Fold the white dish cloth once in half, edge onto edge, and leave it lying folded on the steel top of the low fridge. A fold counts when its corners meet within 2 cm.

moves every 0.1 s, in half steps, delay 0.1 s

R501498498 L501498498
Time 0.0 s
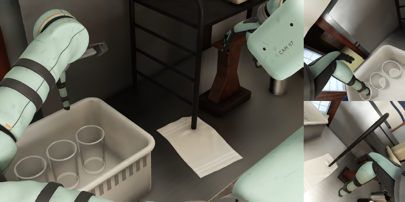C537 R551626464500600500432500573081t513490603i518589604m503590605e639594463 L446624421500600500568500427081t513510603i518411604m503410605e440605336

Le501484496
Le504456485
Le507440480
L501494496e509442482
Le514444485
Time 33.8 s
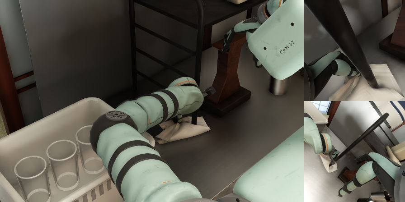C537 R551626464500600500432500573081t513490603i518589604m503587605e639594464 L515685478524595519562500422000t512467606i518458605m504459606e480625389

Ri496500500m501453471
Rm502462460
Ri498500500m502482467
hold
Rm500499494
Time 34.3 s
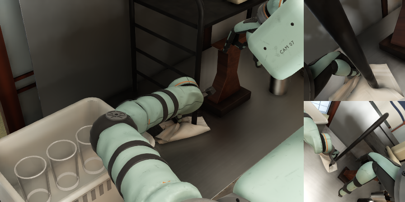C537 R551626464500600500432500573061t513489603i513589604m505537564e639594464 L515685478524595519562500422000t512467606i518458605m504459606e480625389

hold
R502508501500496500500t500505501i499495501
R504526511500490500500t500511501i499489501
R508546519500484500500t500512501i500489501
R512566527502478501500t500513500i500488500 L501496498
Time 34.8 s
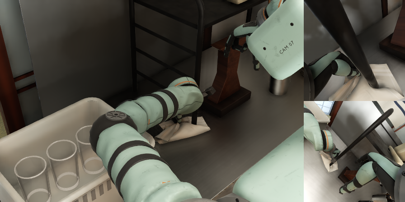C537 R552632467500600499427501568047t513498605i513579605m505537563e643594461 L515685478525595519562500422000t512467606i518458605m504459606e480625389

R515576534502474501500t500512500i500488500
R513578535500474500500t500512500i500487500
R513580535500474500500t500513500i500487500
R515580534502474501500t500511500i500489500
R513574530502476501500t500509500i500495500
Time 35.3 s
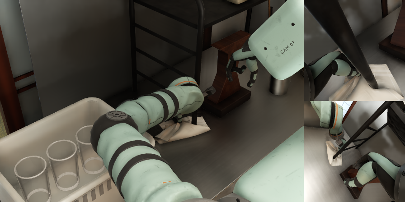C537 R556655477500600500412500547021t513516605i513562605m505537563e648593457 L515685478524595519562500422000t512467606i518458605m504459606e481625389

R512564527502478501500t500502500i500496500
R510552523503482500500t500503500
R508538516501486498500t500505499i501492499m500500499
R504522508500490500500t500501500i500499500
R502508501
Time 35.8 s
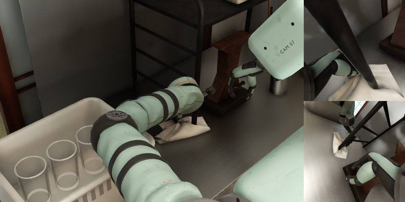C537 R559669483500600500405500533011t513522604i513555605m505537562e647599459 L515685478524595519562500422000t512467606i518458605m504459606e481625389

Rt500499500
Rm500500501
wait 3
R498494496
R498492493
R499494494
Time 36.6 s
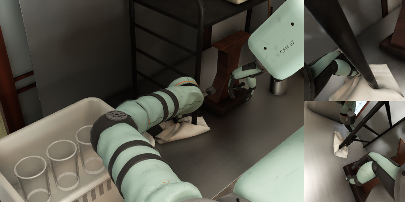C537 R558669483500600500405500532013t513521604i513557605m505537563e647599459 L515685478524595519562500422000t512467606i518458605m504459606e481625389

hold
hold
Lt502486496i499507498m500504498
Lt501494498i500500499m499498499
Lt501504499i500489501m499489500
Lt502507499i500487501m500486500
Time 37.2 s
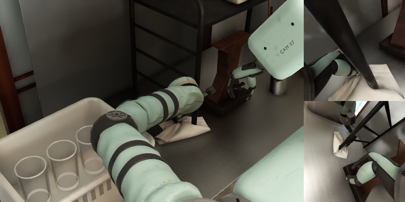C537 R558669483500600500405500532013t513521604i513557605m505537563e647599459 L515685478524595519562500422000t512464605i518459605m503459606e481625389

Lt501511499m500489500
Li500493499m500494499
hold
hold
hold
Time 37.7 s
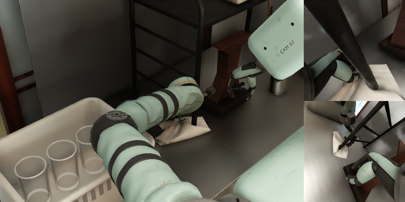C537 R558669483500600500405500532013t513521604i513557605m505537563e647599459 L515685478524595519562500422017t513475604i518445605m503446605e481625389

hold
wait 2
L501496496502498501500
L501498496504496505500e510494507
L501500496504496508500
L498502496501496508500
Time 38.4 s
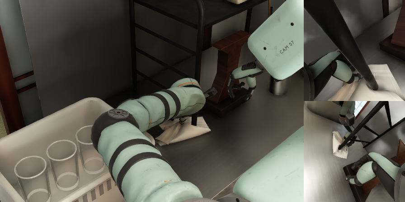C537 R558669483500600500405500532013t513521604i513557605m505537563e647599459 L515685478521595521564503423018t513476604i518445605m503446605e481624390

L494504501502498507500
L491504506506498509500
L486500509507496510500
L483498512509494512500
L487498510510496510500
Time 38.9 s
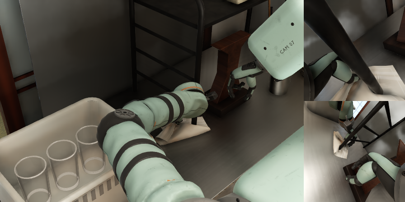C537 R558669483500600500405500532013t513521604i513557605m505537563e647599459 L512687481511596526566513426018t513476604i518445605m503445605e484625391

hold
hold
hold
L500496497
hold
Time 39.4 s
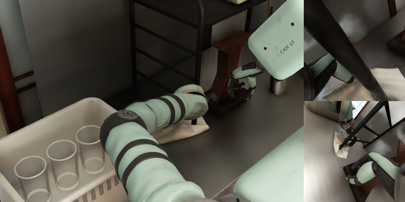C537 R558669483500600500405500532013t513521604i513557605m505537563e647599459 L511687482509595529566516427018t513476604i518445605m503445605e485626391

hold
hold
hold
L495496496500502503500t500498500i500502500m500502500
L490492497500504507500t500497500m500501500
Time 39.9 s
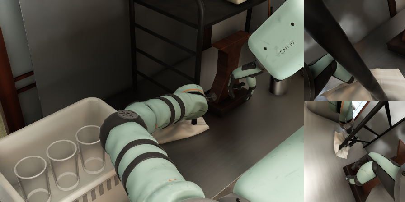C537 R558669483500600500405500532013t513521604i513557605m505537563e647599459 L510687482508595529565517426018t513476604i518445605m503446605e484626391

L480476490496510512500t500493499i499504499m500502500
L474458478493514515500t500499500i500501500m501500500
L477450467489512512500m500501500
L483450459485510506500e468450486
L488452453483510502500
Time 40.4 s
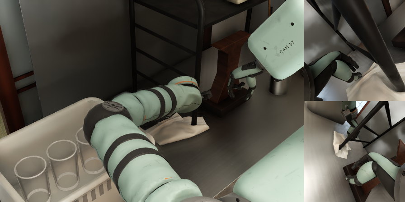C537 R558669483500600500405500532013t513521604i513557605m505537563e647599459 L505677475501598521555517418013t513473604i518447605m503447605e476616388

L489456452483510502500
L488462456486508502500
L490466460487506500500
L493474467490504500500
L495480476492504501500
